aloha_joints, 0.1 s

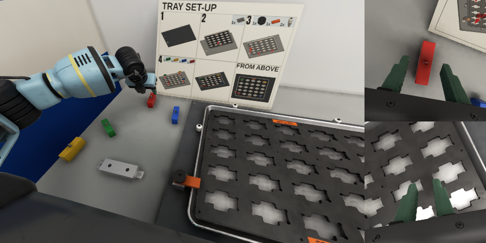R joints 25 73 25 125 -111 96 37, 436 -488 140, 48 -12 -87, -22 -98 1, 24. L joints 110 43 -83 86 -119 73 53, 678 287 61, 50 7 -86, 13 -99 -1, 50. Torso joints 403. Base. Camera 193 17 431, 66 15 -73, 22 -98 0
[1.927, 0.749, -1.446, 1.494, -2.076, 1.281, 0.921, 0.45, 0.441, 1.281, 0.444, 2.177, -1.943, 1.677, 0.641, 0.22, 0.403, 0.000, 0.000, 0.000]

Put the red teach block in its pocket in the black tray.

[1.923, 0.747, -1.448, 1.491, -2.079, 1.276, 0.920, 0.45, 0.441, 1.281, 0.443, 2.177, -1.944, 1.677, 0.641, 0.22, 0.403, 0.000, 0.000, 0.000]
